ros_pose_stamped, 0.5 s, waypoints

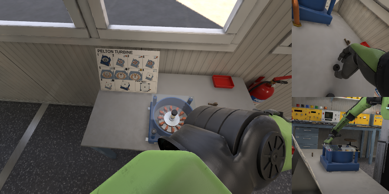R -37 -642 37, 0 0 -100, 99 -15 0, 40, tips 15 19 124, 24 74 125, 6 74 125, -10 40 66. Base. Head -37 57. Camera 105 -43 778, 43 -33 -84, -61 -80 0
pose: {position: {x: -0.0368, y: -0.6417, z: 0.0369}, orientation: {x: -0.760, y: -0.650, z: 0.002, w: 0.001}}
gripper: {position: 0.0400}
thumb: {thumb_x: 0.0148, thumb_y: 0.0192, thumb_z: 0.1241}
index: {index_x: 0.0240, index_y: 0.0742, index_z: 0.1251}
middle: {middle_x: 0.0061, middle_y: 0.0742, middle_z: 0.1254}
ring: {ring_x: -0.0098, ring_y: 0.0404, ring_z: 0.0658}
base: {forward: 0.0000, left: 0.0000, turn_left: 0.000}
head: {pan: -0.651, tilt: 1.001}

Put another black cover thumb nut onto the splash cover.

pose: {position: {x: -0.0363, y: -0.6417, z: 0.0162}, orientation: {x: -0.759, y: -0.651, z: 0.002, w: 0.001}}
gripper: {position: 0.0402}
thumb: {thumb_x: 0.0147, thumb_y: 0.0192, thumb_z: 0.1241}
index: {index_x: 0.0237, index_y: 0.0744, index_z: 0.1250}
middle: {middle_x: 0.0060, middle_y: 0.0745, middle_z: 0.1254}
ring: {ring_x: -0.0098, ring_y: 0.0405, ring_z: 0.0652}
base: {forward: -0.0002, left: 0.0000, turn_left: 0.000}
